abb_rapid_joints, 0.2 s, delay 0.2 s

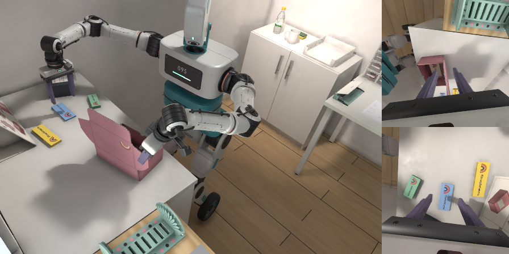R joints 109 62 -100 86 -81 97 -61, 486 -404 102, 0 1 -100, 100 -9 0, 83. L joints 103 33 -76 57 112 -104 -52, 559 191 220, -5 -42 -91, 99 9 -9, 50. Torso joints 317. Base. Camera 1056 665 973, -63 -40 -67, -61 79 10
T_ROB_R: MoveAbsJ [108.7,61.8,-100.1,85.5,-81.4,97.1,-61.3], vmax, fine, tool0;
T_ROB_R: g_MoveTo 83.1;
T_ROB_L: MoveAbsJ [103.0,33.3,-76.4,57.0,112.2,-103.8,-51.5], vmax, fine, tool0;
T_ROB_L: g_MoveTo 49.7;
Set_torso [317.5];
Set_base [0.0,0.0,0.0];

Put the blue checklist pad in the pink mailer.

T_ROB_R: MoveAbsJ [107.4,62.8,-100.6,84.4,-82.8,95.8,-63.1], vmax, fine, tool0;
T_ROB_L: MoveAbsJ [103.0,33.2,-76.4,56.9,112.2,-103.8,-51.5], vmax, fine, tool0;
Set_base [0.0,-0.1,0.0];
